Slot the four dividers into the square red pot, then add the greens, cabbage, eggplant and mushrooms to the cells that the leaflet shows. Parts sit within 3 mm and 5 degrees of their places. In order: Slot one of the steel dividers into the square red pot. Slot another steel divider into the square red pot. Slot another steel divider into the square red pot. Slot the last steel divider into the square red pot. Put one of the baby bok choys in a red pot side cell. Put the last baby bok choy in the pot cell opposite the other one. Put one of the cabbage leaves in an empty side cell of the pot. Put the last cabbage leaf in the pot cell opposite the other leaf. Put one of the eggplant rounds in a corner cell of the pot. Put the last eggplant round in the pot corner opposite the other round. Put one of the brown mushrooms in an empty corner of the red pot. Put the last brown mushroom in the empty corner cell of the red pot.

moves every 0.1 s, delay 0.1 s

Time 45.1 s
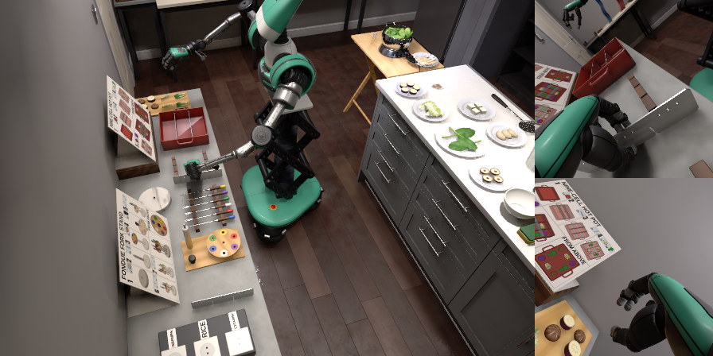C548 R362802735436575482442437448030t515524625i524569625m506570625r490540566l478539560e474748794 L416850572496599517523517404022t515471625i523434625m506435625r490460566l478461560e494786568

Li500504500m500505500
Lt500495500i500504500m500505500
Lt499495500i500504500m500505500
Lt499495500i500504500m500505500
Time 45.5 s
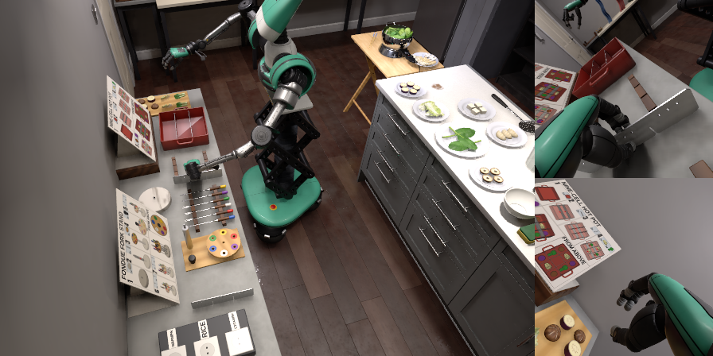C548 R362802735436575482442437448030t515524625i524569625m506570625r490540566l478539560e474748794 L416850572496599517523517404011t516466625i523439625m506441625r490460566l478461560e494786568

Lt500495500i500504500m500505500
Lt500495500i500504500m500505500
Lt500495500i500505500m500505500
Lt500498500i500505500m500501500
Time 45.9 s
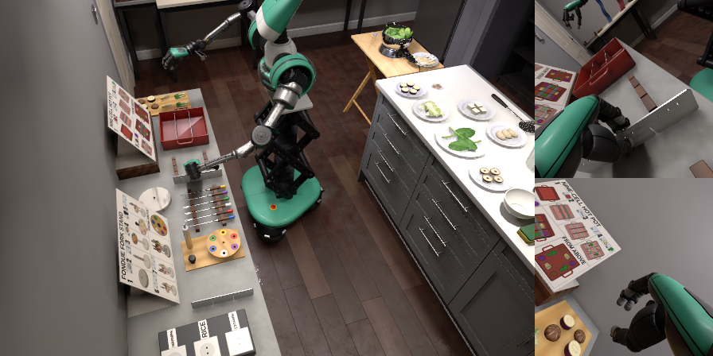C548 R362802735436575482442437448030t515524625i524569625m506570625r490540566l478539560e474748794 L416850572496599517523517404001t515461625i523444625m506446626r490460566l478461560e494786568

Lt500499499i500505500m500500499
L501499500t501493497i500501499m500504498
L501493499t501485494i499504497m499508496r500499498l501500498
L500485498t502477491i498507496m499511495r500500497
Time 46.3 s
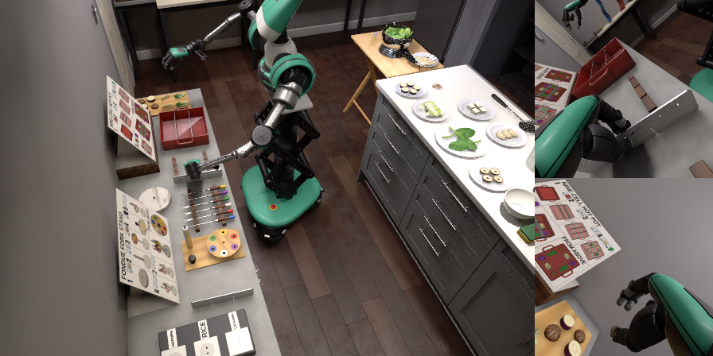C548 R362802735436575482442438448030t515524625i524569625m506570625r490540566l478539560e474748794 L416850572496599517523517404000t515460625i524446625m507446626r490460566l478461560e494786568

L500475498t502477491i498509496m499511494l501500497
L501467499r500500497l501500497
L500460501500498500500t502479491m499511494r500500497
L498458506499495499500i497510496r500500497l500500498
